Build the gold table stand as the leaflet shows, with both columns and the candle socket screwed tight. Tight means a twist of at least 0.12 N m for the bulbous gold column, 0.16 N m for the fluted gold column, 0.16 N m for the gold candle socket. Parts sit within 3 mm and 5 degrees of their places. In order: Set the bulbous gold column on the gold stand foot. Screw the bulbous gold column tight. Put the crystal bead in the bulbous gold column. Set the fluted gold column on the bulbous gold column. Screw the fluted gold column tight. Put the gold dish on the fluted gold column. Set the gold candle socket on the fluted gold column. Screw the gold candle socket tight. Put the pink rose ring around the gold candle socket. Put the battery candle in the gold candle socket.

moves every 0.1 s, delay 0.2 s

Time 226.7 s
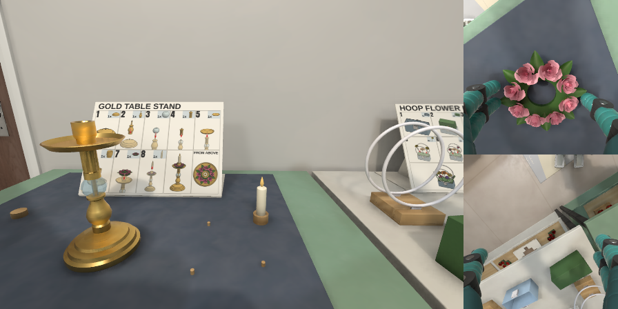C515 R606492256503600503415501552126t500425646i512574647m488574647e615444181 L367568330500600500418500557097t500558646i512444647m488444647e371454280

Lt500497501i500503501m500499500
Lt500491502i500507501m500502501
Lt500488501i500511500m500508500
hold
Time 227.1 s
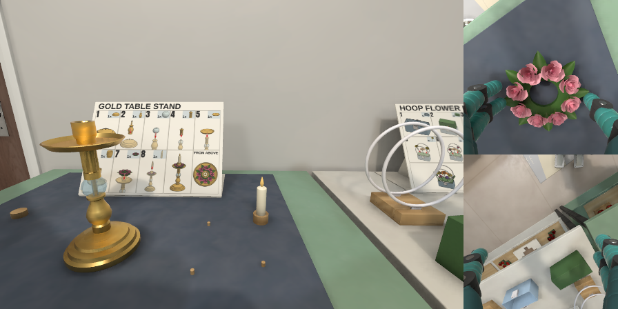C515 R606492256502600503415501552126t500425646i512574647m488574647e615444181 L367568330500600500418500557097t500561646i512446647m488449647e371454280

Li500511500
hold
hold
L500500499m500505500
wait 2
L499500500
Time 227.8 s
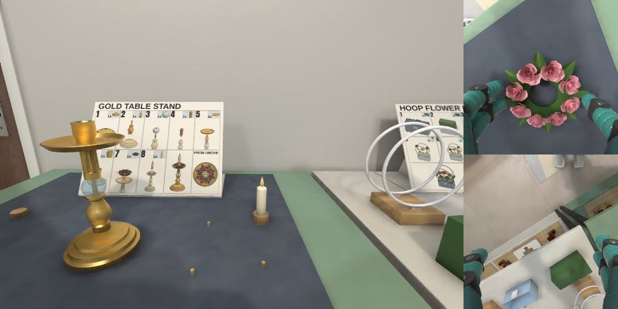C515 R606492256503600503415501552126t500425646i512574647m488574647e615444181 L367568329500600500418500557093t500559646i512447647m488451647e371454280

hold
L500498500
L500493500
L500485500
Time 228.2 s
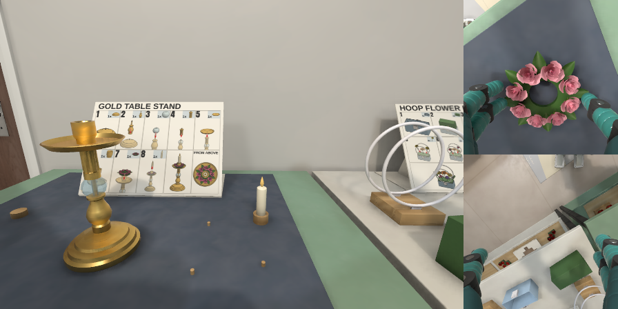C515 R606492256503600503415501552126t500425646i512574647m488574647e615444181 L367568329500600500418500557093t500559646i512447647m488450647e371454280

L501475500
L503467499500499500500
L507463498
L515462496
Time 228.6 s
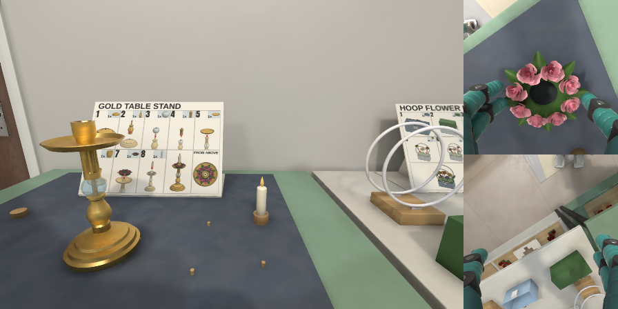C515 R606492256503600503415501552126t500425646i512574647m488574647e615444181 L367560329500600500418500557093t500559646i512447647m488450647e371451276

L525462492e497486475
L534462489
L541461489
L544461488
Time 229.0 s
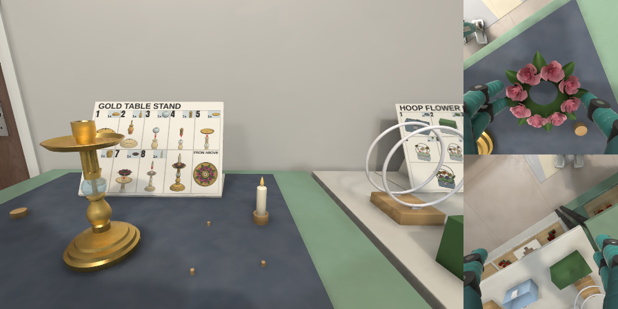C515 R606492256502600503415501552126t500425646i512574647m488574647e615444181 L375544327500600500418500557093t500559646i512447647m488450647e369444266

L545462487
L544463490
L543463497
L542463507
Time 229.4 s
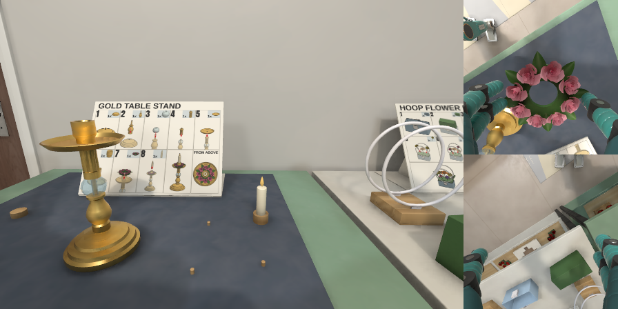C515 R606491256503600503415501552126t500425646i512574647m488574647e615444181 L391529322500600501418499557093t500559646i512447647m488450647e370438258

L542465516
L541467523
L540466528
L541465528
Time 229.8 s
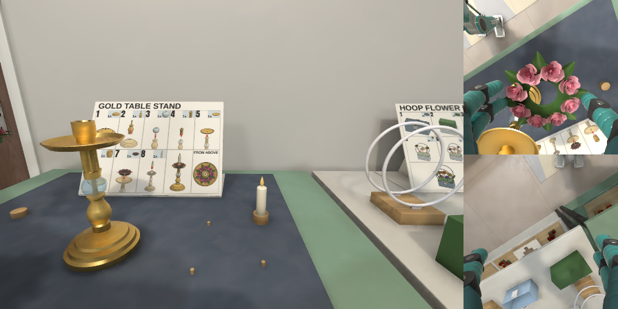C515 R606491256503600503415501552126t500425646i512574647m488574647e615444181 L410513324500600501418499557093t500559646i512447647m488450647e370439262

L542466526
L540472523
L535482520
L525497515
